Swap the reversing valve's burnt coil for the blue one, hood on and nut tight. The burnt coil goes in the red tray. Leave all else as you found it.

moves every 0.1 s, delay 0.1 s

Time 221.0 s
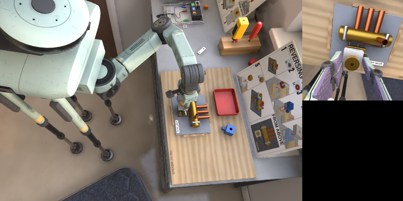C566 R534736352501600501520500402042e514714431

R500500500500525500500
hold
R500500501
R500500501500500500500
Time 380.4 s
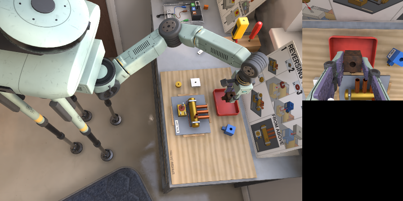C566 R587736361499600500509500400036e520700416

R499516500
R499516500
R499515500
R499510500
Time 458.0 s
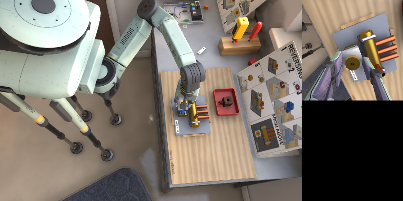C566 R534736352500600500598500480041e499690434

R500500500500458500500e498497500
R500500499500459500500e501501500
R500500500500458500500e498497500
R500500500500458499500e501502501
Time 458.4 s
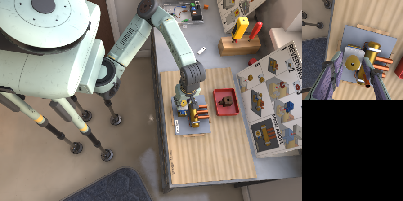C566 R534736352500600500595500532041e499689434

R500500501500458500500e500502501
R500500500500458500500e502504501
R500500501500457500500e500500500
R500500500500464500500e503504500
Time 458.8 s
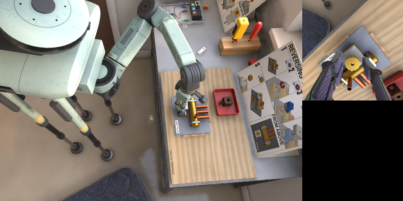C566 R534736353500600500553500585041e499690435

R500500500500480500500
R500500500500494500500
hold
hold
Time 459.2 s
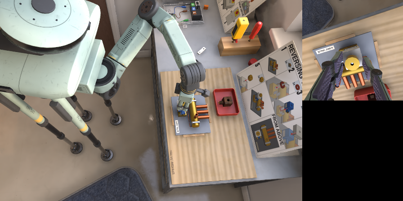C566 R534736353500600500522500597041e499691435

R500500500500500500480
hold
hold
hold
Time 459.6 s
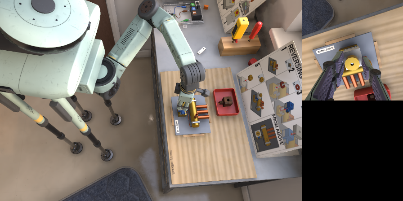C566 R534736353500600500522500598035e499691435

hold
hold
hold
R500500500500500500493
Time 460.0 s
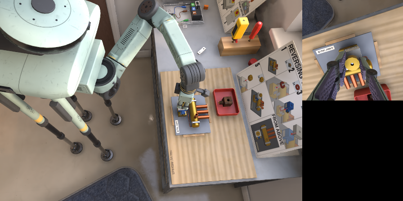C566 R534736353500600500522500597028e499691435

R500500500500503500504
R500500500500511500500
R501500500500517500500
R500500500500520500500
R500500499500520500500
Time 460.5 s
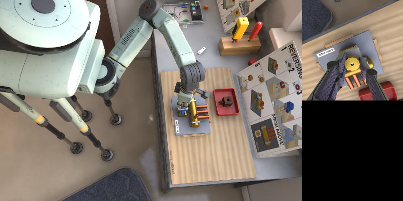C566 R534736353500600500535500594028e501693435

R500500499500521500500
R500500500500520500500
R500500500500520500500
R500500500500520500500e501501500
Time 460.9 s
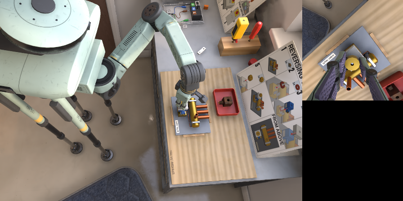C566 R534736353500600500558500581028e503697435

R500500500500520500500e498496500
R499500500500521500500
R499500499500521500500
R499500499500520500500e503505499
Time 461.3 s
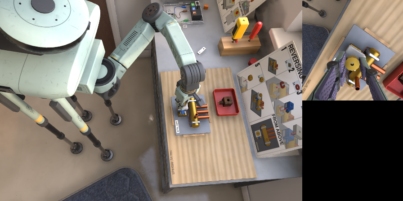C566 R534736353500600500581500558028e504698435

R499500499500519500500e496494500
R499501500500520500500
R499501500500520500500
R499501499500521500500e502503500
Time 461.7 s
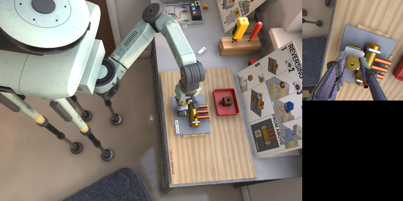C566 R534736353500600500594500533028e504698435

R499501499500520500500e496492500
R499501499500520500500
R499501499500520500500
R499501499500521500500e502503499
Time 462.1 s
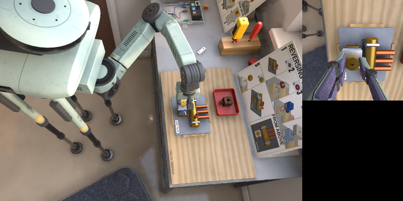C566 R534736353501600500600499508028e504698435

R499500499500521500500e496492500
R499500499500520501500
R499500499500520501500
R499500499500520500500
